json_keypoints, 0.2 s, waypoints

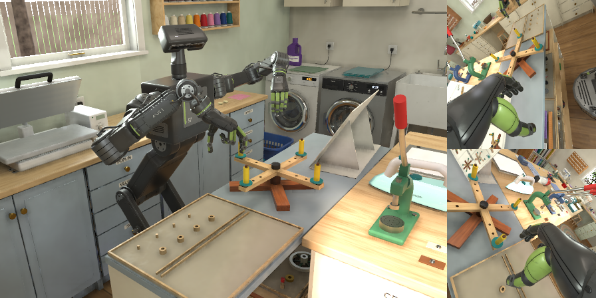R 442 -276 221, 2 2 -100, 85 53 3, 83, tips 14 -2 124, 24 96 125, 6 96 125, -10 40 66, -21 39 59. L 317 289 205, -1 0 -100, -46 89 0, 72, tips 15 -3 124, 21 -90 125, 4 -90 126, -12 -91 121, -28 -93 108. Base. Camera 1088 -1209 663, -54 76 -36, 82 57 -2
{"right": {"points": [439.2, -278.3, 340.8, 398.0, -303.0, 219.3, 485.7, -248.8, 222.4], "thumb": [14.5, -2.3, 123.9], "index": [23.5, 95.9, 125.4], "middle": [6.5, 95.8, 125.1], "ring": [-10.1, 40.5, 65.5], "little": [-21.5, 38.6, 59.2]}, "left": {"points": [317.8, 289.7, 325.4, 295.7, 330.2, 205.4, 338.4, 248.5, 205.4], "thumb": [15.2, -3.2, 124.2], "index": [21.1, -90.4, 125.3], "middle": [4.2, -90.3, 125.5], "ring": [-12.4, -91.4, 121.4], "little": [-28.1, -92.9, 107.9]}, "base": [0.0, 0.0, 0.000]}

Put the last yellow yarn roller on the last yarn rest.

{"right": {"points": [428.3, -301.7, 349.0, 387.2, -328.5, 228.0, 473.4, -272.6, 230.0], "thumb": [14.6, -2.2, 124.0], "index": [23.4, 95.5, 124.9], "middle": [6.4, 95.9, 125.1], "ring": [-10.2, 40.4, 65.2], "little": [-20.9, 38.8, 58.5]}, "left": {"points": [317.8, 289.7, 325.3, 295.9, 330.2, 205.4, 338.5, 248.8, 205.3], "thumb": [15.2, -3.1, 125.0], "index": [21.2, -90.3, 125.8], "middle": [4.3, -90.4, 125.5], "ring": [-12.4, -91.1, 121.2], "little": [-28.1, -93.1, 107.9]}}
